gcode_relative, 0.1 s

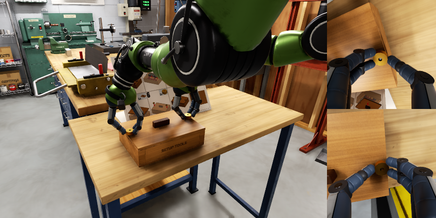R 572 -81 88, -2 -14 -99, -13 -98 14, 19, tips 0 -20 146, 12 16 147, -12 17 147. L 600 145 87, -8 -11 -99, 51 85 -14, 19, tips 0 18 145, 12 -18 147, -12 -18 146. Base. Camera 60 416 427, 73 -55 -41, -60 -80 0

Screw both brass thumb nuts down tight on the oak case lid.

T1 G91 G1 X0.0 Y0.0 Z0.0 A0.0 B0.0 C0.0 S0.2
T1 M100 (thumb) 0.0 7.4 -4.8
T1 M100 (index) 0.0 -6.1 -2.9
T1 M100 (middle) 0.0 -6.0 -2.8
T2 G91 G1 X0.0 Y0.0 Z0.0 A0.0 B0.0 C0.0 S0.9
T2 M100 (thumb) 0.0 -7.6 -4.3
T2 M100 (index) 0.0 6.5 -3.1
T2 M100 (middle) 0.0 6.1 -2.8
